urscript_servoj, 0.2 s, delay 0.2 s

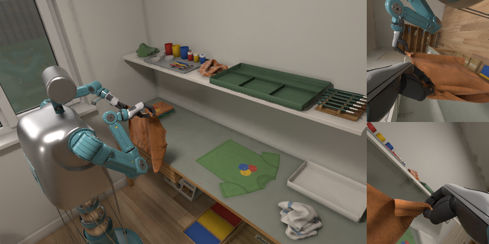R joints 37 2 -47 143 -48 -110 26, 433 -132 1221, 68 -21 -71, 68 -20 71, 0, tips 13 46 121, 22 57 125, 3 57 124. L joints 61 68 -49 130 88 -50 -48, 437 173 1150, 60 -13 -79, 7 99 -11, 0, tips 16 -44 123, 22 -56 126, 2 -49 123. Torso joints 388. Base. Camera -187 -1136 1875, 55 65 -52, 73 -68 -9
servoj([0.6517, 0.0397, -0.8144, 2.5025, -0.8379, -1.9137, 0.4594]) # right
rq_move(255) # right
set_thumb([0.013, 0.046, 0.121]) # right
set_index([0.022, 0.057, 0.125]) # right
set_middle([0.003, 0.057, 0.124]) # right
servoj([1.0701, 1.1849, -0.8590, 2.2618, 1.5337, -0.8646, -0.8365]) # left
rq_move(255) # left
set_thumb([0.016, -0.044, 0.123]) # left
set_index([0.022, -0.056, 0.126]) # left
set_middle([0.002, -0.049, 0.123]) # left
set_torso([0.388])
set_base([0.000, 0.000, 0.0000])

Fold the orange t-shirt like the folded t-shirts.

servoj([0.4034, 0.1519, -0.7332, 2.4666, -0.6426, -1.7399, 0.6036]) # right
set_thumb([0.020, 0.076, 0.103]) # right
set_index([0.019, 0.031, 0.112]) # right
set_middle([0.004, 0.045, 0.118]) # right
servoj([0.9287, 1.1298, -0.9547, 2.1492, 1.4549, -0.8082, -0.9014]) # left
set_thumb([0.020, -0.079, 0.102]) # left
set_index([0.019, -0.028, 0.111]) # left
set_middle([0.004, -0.042, 0.118]) # left
